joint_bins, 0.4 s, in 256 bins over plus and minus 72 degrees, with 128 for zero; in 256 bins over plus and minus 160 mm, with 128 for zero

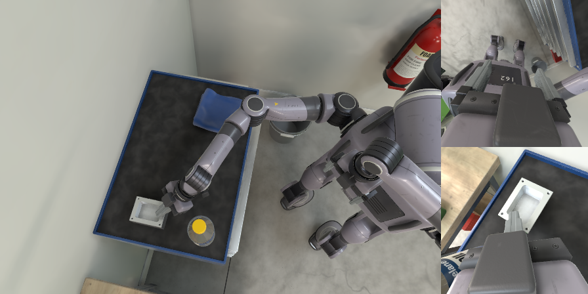R joints 96 33 -92 58 69 -55 37, 725 -302 71, 71 -5 -70, -8 -100 -1, 0. L joints 152 -3 -98 71 -28 100 -105, 273 -55 293, 0 0 -100, 0 -100 0, 94. Torso joints 354. Camera 655 -55 1070, -20 -31 -93, -84 54 0

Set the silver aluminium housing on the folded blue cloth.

130 136 127 146 123 125 138 0 128 128 128 128 128 128 128 255 128
